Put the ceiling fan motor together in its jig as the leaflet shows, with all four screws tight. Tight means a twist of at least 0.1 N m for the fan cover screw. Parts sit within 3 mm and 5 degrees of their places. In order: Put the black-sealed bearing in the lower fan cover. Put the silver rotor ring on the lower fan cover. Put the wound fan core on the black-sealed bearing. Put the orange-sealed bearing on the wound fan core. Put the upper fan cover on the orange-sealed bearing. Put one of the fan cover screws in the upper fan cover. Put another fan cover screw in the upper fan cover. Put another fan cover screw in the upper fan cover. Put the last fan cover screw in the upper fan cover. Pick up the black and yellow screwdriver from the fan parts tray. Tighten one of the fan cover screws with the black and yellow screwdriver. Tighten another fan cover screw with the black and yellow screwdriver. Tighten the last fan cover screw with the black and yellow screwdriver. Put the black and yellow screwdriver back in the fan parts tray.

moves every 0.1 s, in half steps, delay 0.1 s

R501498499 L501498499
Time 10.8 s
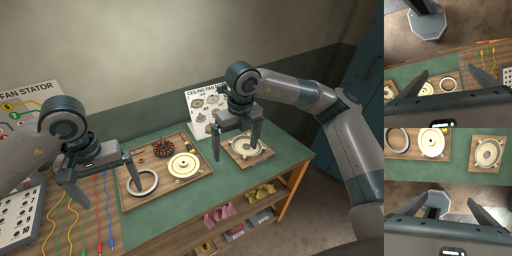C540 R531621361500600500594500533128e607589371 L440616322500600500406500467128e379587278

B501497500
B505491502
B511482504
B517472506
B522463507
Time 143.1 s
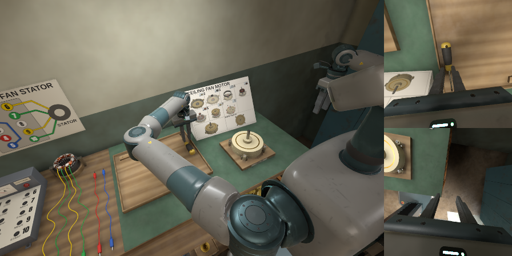C540 R651644443500600500590500543052e723601405 L481683447500600500409500458022e450610368

L499498499
L499498499501500499500
hold
hold
L500514497500500500512
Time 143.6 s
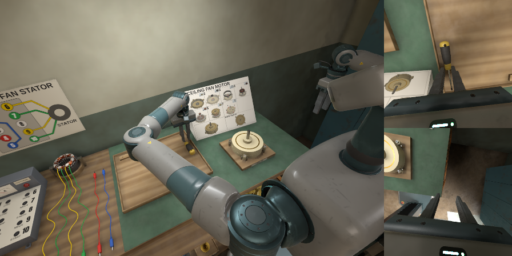C540 R651644443500600500590500543052e723601405 L481683448500600500409500459022e450610368

L502530496
L502548496
L499552496
L499544496
L500530497
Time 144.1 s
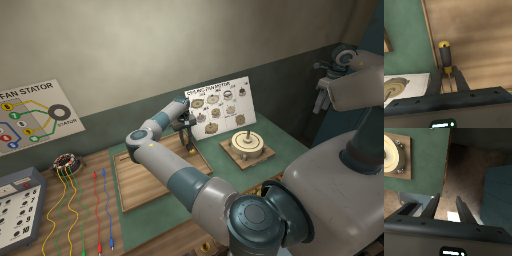C540 R651644443500600500590500543052e723601405 L481691448500600500409500459034e450614368

L500516497
hold
hold
hold
L500498497500500500466
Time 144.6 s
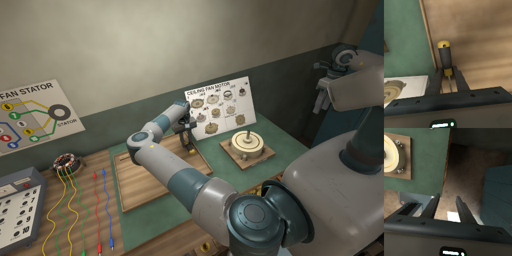C540 R651644443500600500590500543052e723601405 L481694447500600500409500459034e451617368

hold
hold
hold
R494496497 L499494499
R477492496498500504500 L499484499
R452488495495500510500 L499468499
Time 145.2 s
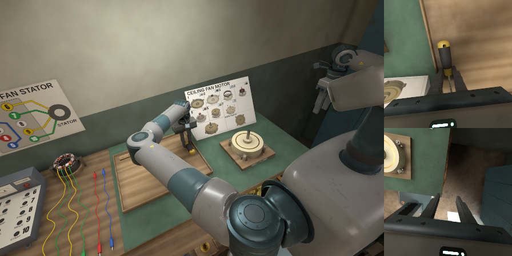C540 R651643443500600500590500543052e723601405 L481694447500600500409500459026e451617368

R421482494492500515500 L500442497e499466501
R397476492491500519500 L502422496500498497500e497452503
R379470493489500524500e448486562 L509408495502480490500e489454488
R372468491489500526500 L517408492505460482500
R366466491488500528500 L529412487507442475500
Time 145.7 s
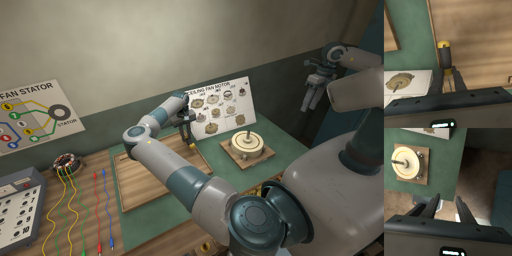C540 R632639442487599493589514543052e716599414 L482681447502600501412503453026e449609367

R366468491488500528500 L540424482505434470500
R366468491488500528500 L549434476503430468500
R366466491488502528500 L559442475500430465500
R366466491488502528500e434494553 L565450470497430462500
R366464491489502529500e432492550 L571458467494432462500
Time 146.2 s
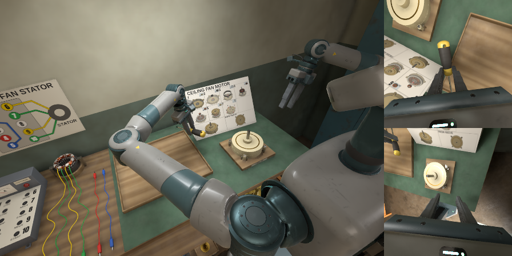C540 R603633440468593484585536540052e703597427 L492666444522597510447521418026e443606360

R367466490489500529500e432496547 L573464464492432459500
R369466491491500528500e430500546 L575466463489434459500
R367466492488500528500e428506546 L575468463485436457500
R367466492488500528500e428508543 L575466463483438456500
R367472490488500528500 L575468463479438454500
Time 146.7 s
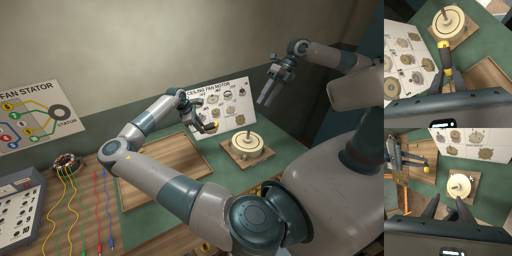C540 R574626439451584476576555536052e688596437 L507658437542589520501522402026e436609351

R370484487489502526500 L575468463479440454500
R382504482492502524500 L574466462480452461500
R399524477494502520500 L574468462486464470500e492504486
R426534476 L565472464491480481500e500492500
R451534480498500507500e473520512 L553478469
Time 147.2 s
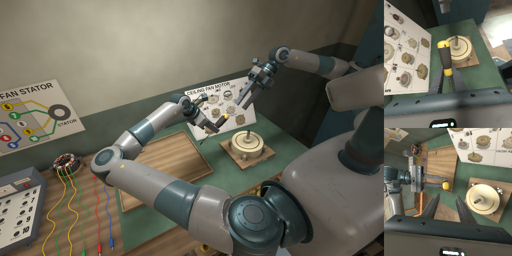C540 R548625435437572470565569530052e672600444 L523651429557577528541503409026e433611345

R475524488 L533486480
hold
R499504496
hold
hold
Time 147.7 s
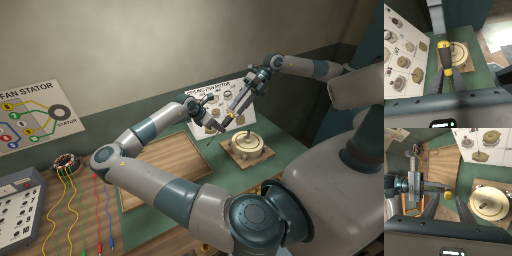C540 R544630433436571470564571530052e669602446 L529649426558576528543500410026e433609345

hold
hold
L501496499
R503498497 L503496497
hold
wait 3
